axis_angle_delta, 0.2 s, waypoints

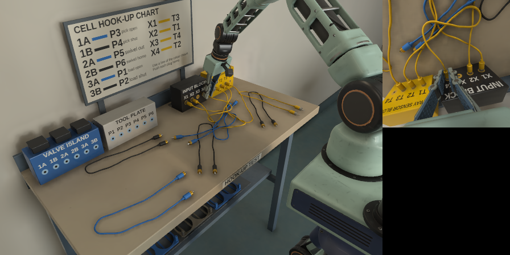R 676 -198 55, 31 1 -95, 0 100 1, 13. Base. Camera -90 613 620, 61 -56 -55, -69 -72 -4

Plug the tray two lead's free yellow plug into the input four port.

position: 1.1 0.0 0.2; rotation: -0.14 -0.99 -0.06 1.4; gripper: 0.0
base: 0.0 0.0 0.0
